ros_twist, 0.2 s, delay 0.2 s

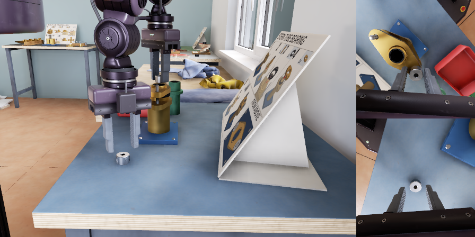R 372 -164 43, 0 0 -100, 88 48 0, 42. L 439 50 145, 0 0 -100, -60 80 0, 34. Base. Camera 474 -697 273, 2 95 -31, 100 -1 2

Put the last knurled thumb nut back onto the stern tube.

right_twist: {linear: {x: 0.000, y: 0.000, z: 0.000}, angular: {x: 0.00, y: 0.00, z: 0.00}}
right_gripper: {position: 0.042}
left_twist: {linear: {x: 0.001, y: -0.001, z: 0.003}, angular: {x: -0.02, y: -0.03, z: 2.18}}
left_gripper: {position: 0.034}
cmd_vel: {linear: {x: 0.000, y: 0.000}, angular: {z: 0.00}}
